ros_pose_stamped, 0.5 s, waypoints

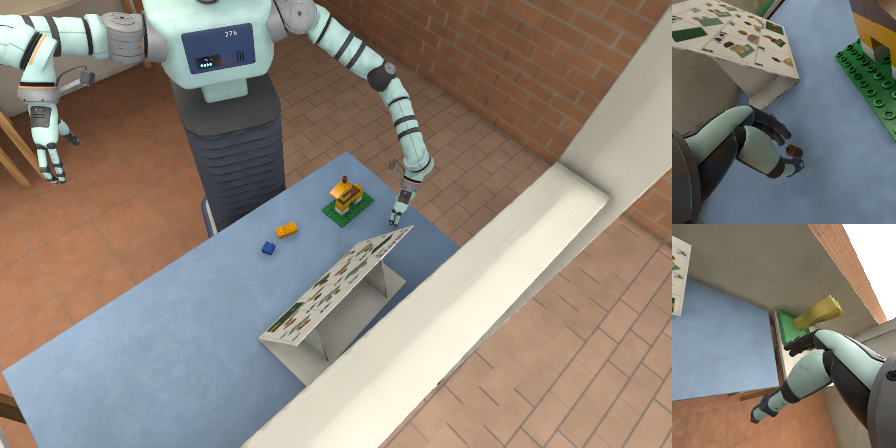R 450 -379 485, 0 0 -100, 94 -34 0, 81, tips 13 -10 103, 18 89 104, 3 89 105. L 535 398 27, 0 0 -100, -74 67 0, 31, tips 13 -18 104, 18 -61 105, 3 -61 105. Camera 1169 -124 1156, -50 24 -83, 36 93 6
right_pose: {position: {x: 0.4496, y: -0.3790, z: 0.4846}, orientation: {x: 0.820, y: 0.573, z: 0.002, w: 0.000}}
right_gripper: {position: 0.0806}
right_thumb: {thumb_x: 0.0127, thumb_y: -0.0103, thumb_z: 0.1033}
right_index: {index_x: 0.0178, index_y: 0.0890, index_z: 0.1043}
right_middle: {middle_x: 0.0034, middle_y: 0.0895, middle_z: 0.1053}
left_pose: {position: {x: 0.5353, y: 0.3981, z: 0.0268}, orientation: {x: 0.408, y: -0.913, z: -0.001, w: 0.002}}
left_gripper: {position: 0.0306}
left_thumb: {thumb_x: 0.0129, thumb_y: -0.0181, thumb_z: 0.1043}
left_index: {index_x: 0.0180, index_y: -0.0613, index_z: 0.1052}
left_middle: {middle_x: 0.0032, middle_y: -0.0612, middle_z: 0.1050}

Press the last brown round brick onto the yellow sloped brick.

right_pose: {position: {x: 0.4494, y: -0.3789, z: 0.4847}, orientation: {x: 0.820, y: 0.573, z: 0.001, w: -0.001}}
right_thumb: {thumb_x: 0.0126, thumb_y: -0.0102, thumb_z: 0.1033}
left_pose: {position: {x: 0.5349, y: 0.3973, z: 0.0210}, orientation: {x: 0.408, y: -0.913, z: -0.001, w: 0.002}}
left_thumb: {thumb_x: 0.0128, thumb_y: -0.0172, thumb_z: 0.1048}
left_index: {index_x: 0.0180, index_y: -0.0599, index_z: 0.1052}
left_middle: {middle_x: 0.0032, middle_y: -0.0609, middle_z: 0.1055}
